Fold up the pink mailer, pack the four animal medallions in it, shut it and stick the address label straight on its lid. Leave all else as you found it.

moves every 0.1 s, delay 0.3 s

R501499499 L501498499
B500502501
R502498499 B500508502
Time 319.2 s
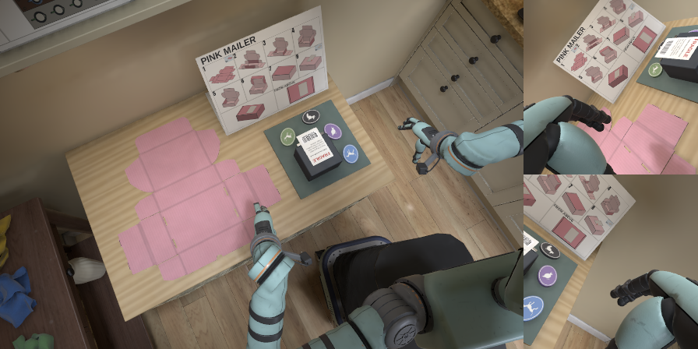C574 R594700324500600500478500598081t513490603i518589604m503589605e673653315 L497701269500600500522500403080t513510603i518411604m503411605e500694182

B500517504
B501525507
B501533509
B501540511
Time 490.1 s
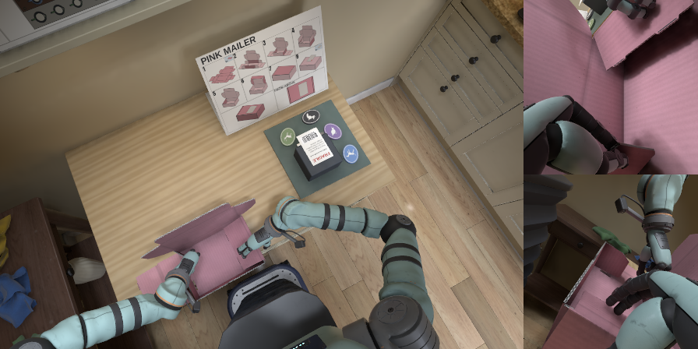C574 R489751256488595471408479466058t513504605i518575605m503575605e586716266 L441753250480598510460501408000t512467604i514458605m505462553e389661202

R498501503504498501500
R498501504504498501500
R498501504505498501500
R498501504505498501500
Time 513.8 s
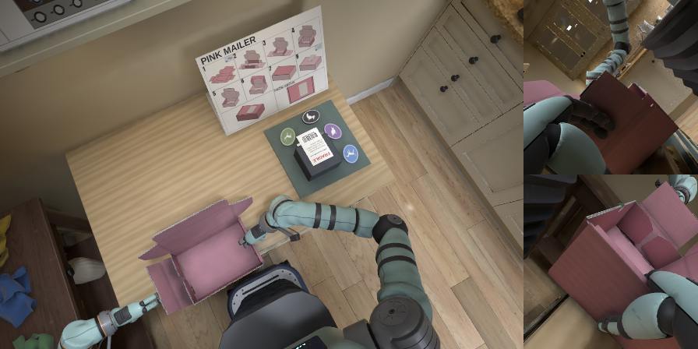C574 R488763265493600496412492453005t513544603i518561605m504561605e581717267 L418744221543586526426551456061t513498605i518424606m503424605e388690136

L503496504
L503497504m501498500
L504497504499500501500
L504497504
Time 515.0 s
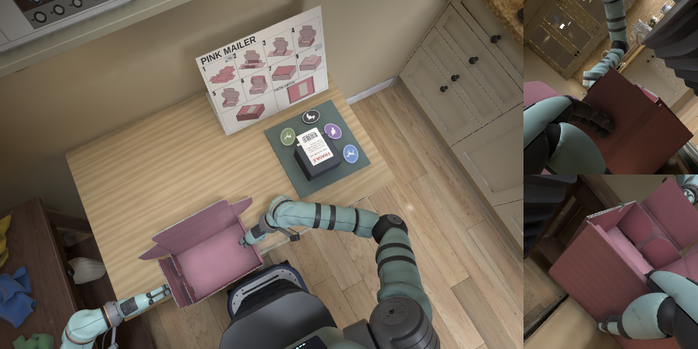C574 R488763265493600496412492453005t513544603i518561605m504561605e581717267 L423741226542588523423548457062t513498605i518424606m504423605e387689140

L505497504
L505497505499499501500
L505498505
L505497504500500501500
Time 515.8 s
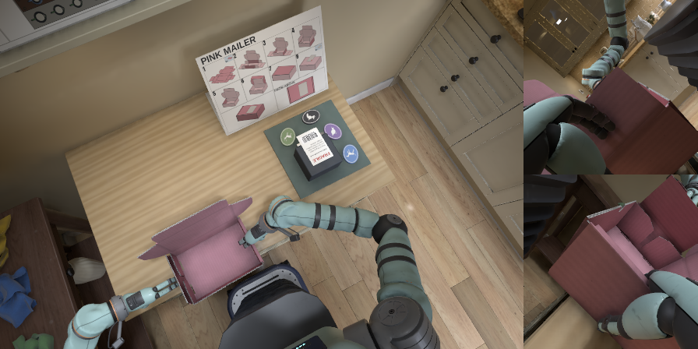C574 R488763265493600496412492453005t513544603i518561605m504561605e581717267 L427740229539589522422545456061t513498605i518424606m503424605e386689143

L505497503m501499500
L505497503499500501500
L505498504499500502500
L505498504499500502500i500498500
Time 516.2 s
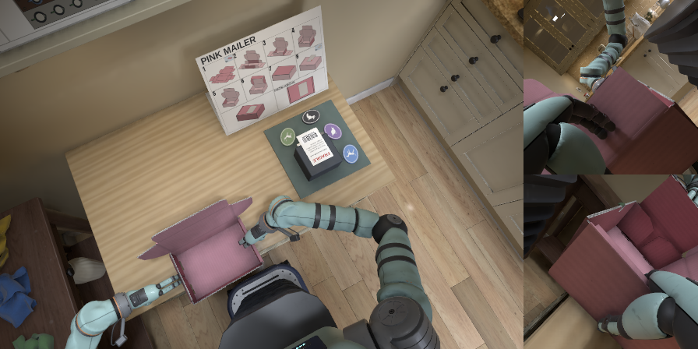C574 R488763265493600496412492453005t513544603i518561605m504561605e581717267 L428739231537590521421543455061t513498605i518425606m503424605e385689145

L505499504499500502500i500497499
L506499504499500502500i500496499
L506499504499500502500i500495499m499498500
L506499504499500502500i500494500
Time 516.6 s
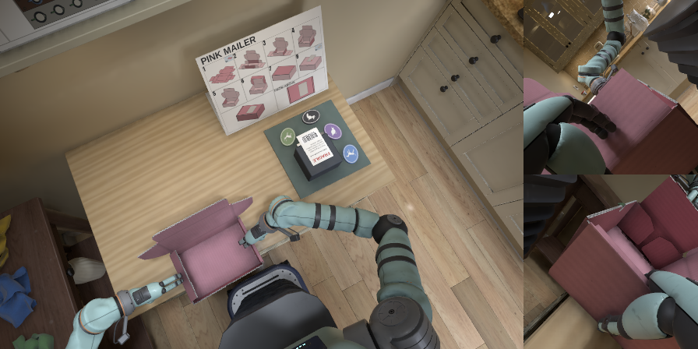C574 R488763265493600496412492453005t513544603i518561605m504561605e581717267 L430739232535592520420540455060t513498605i518427606m504424605e385689146

L506500504498500503500i500494500m499497500
L506501504498500503500i500494500
L506501504499500503500
L506501503499500502500
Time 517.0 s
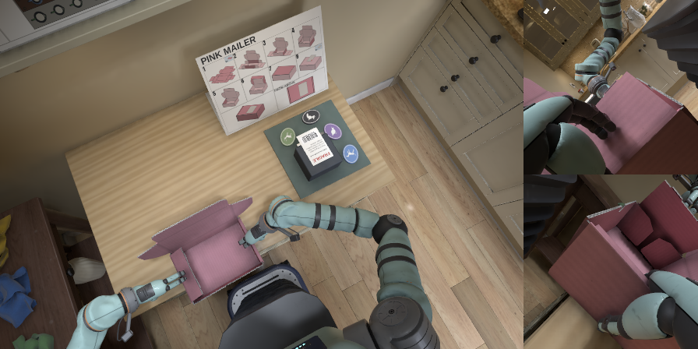C574 R488763265493600496412492453005t513544603i518561605m504561605e581717267 L432739234532593518419537454061t513498605i518425605m503424605e384688149

L506502503498500502500m500501500
L506503502498500503500
L505503502499500503500i499497499
L505503502499500502500
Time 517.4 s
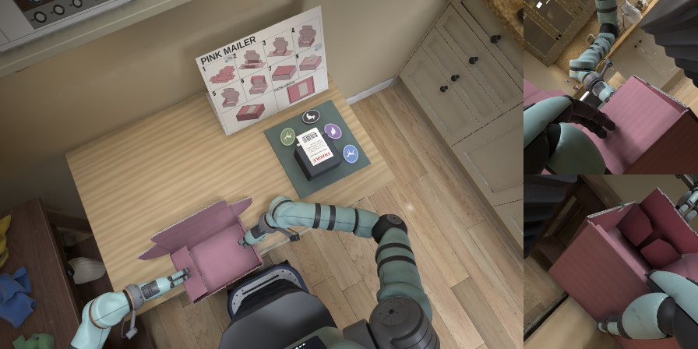C574 R488763265493600497412492453005t513543603i518560605m504561605e581717267 L434739235529594516418533454063t513498605i518423605m503422605e384688151

L505503502498500502500
L504504502499500503500i500499500
L504504501499500503500i501503501m501498501
L504504501499500502500
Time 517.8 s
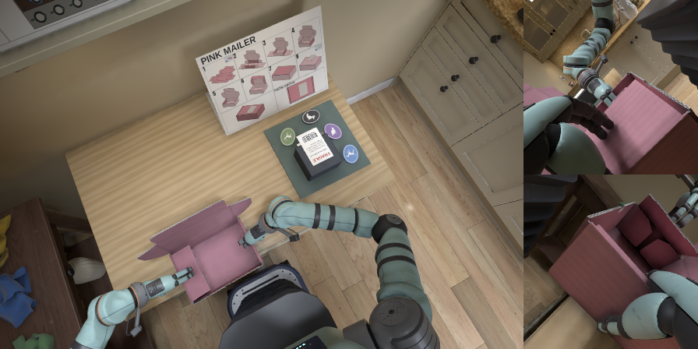C574 R488763265494600497412493453005t513543603i518560605m504561605e581717267 L436741236526596514417530453063t513498605i517420605m503425605e383688154

L504504502498500502500
L504505501498500502500i500502500
L503505501499500502500m500498500
L502505500499500502500
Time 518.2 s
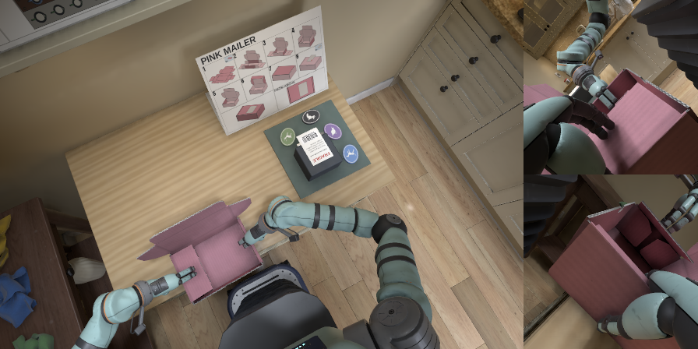C574 R488763265494600497412493453005t513543603i518560605m504561605e581717267 L437743236523597513416526453062t513498605i518422605m504425605e383689155

L501505500499500502500m500498500
L501505500
L501505500499500502500
L501505500
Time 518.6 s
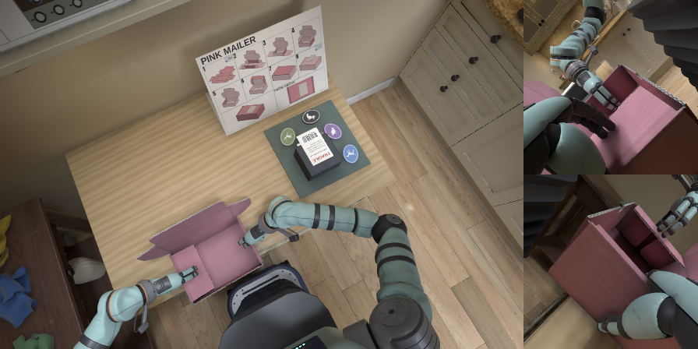C574 R488763265494600497412493453005t513543603i518560605m504561605e581717267 L438746236520597511415523452062t513498605i518424605m504423605e383689157

L501505500499500502500
L500505500499500502500
L500505499499500502500m500500501
L500505499498500502500m500501501
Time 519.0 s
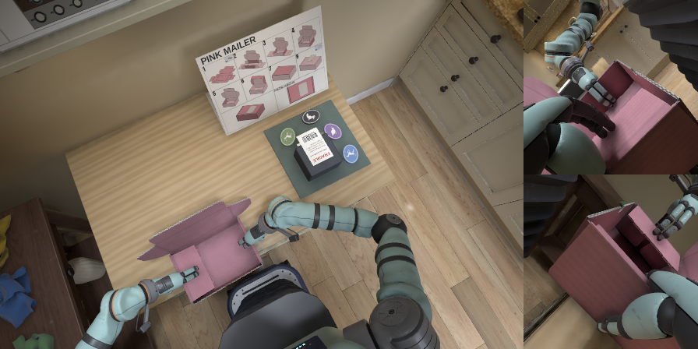C574 R488763265494600497412493453005t513543603i518560605m504561605e581717267 L438748236518598510415521452062t513498605i518424605m504422605e384690158

L499505500498500502500
L499505500499500502500m500502500
L498505499499500503500m499502500
L498505499498500503500m499502500
